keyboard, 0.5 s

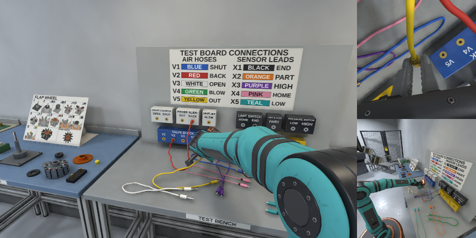R 121 487 897, 15 61 77, -79 -39 47, 13. Base. Camera 563, 0 33 95, 100 1 0

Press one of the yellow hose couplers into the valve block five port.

> a6 f8 w57 i2 q11 j2 x13
